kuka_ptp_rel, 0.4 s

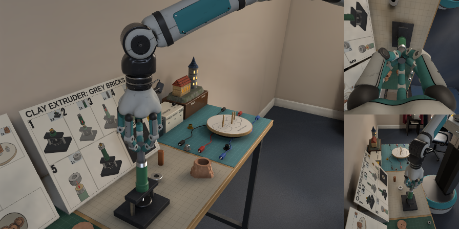R joints -35 67 48 0 65 -86, 656 414 210, 0 0 -100, -52 86 0, 16, tips 0 -16 146, 15 -5 147, 9 13 146, -9 13 146, -15 -5 147. Torso joints 855. Camera 356 998 584, 32 -85 -41, -93 -36 2

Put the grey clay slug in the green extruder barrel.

PTP_REL {A1 -0.06, A2 0.53, A3 0.06, A4 0.00, A5 -0.59, A6 0.06}
GRIP(1.0)
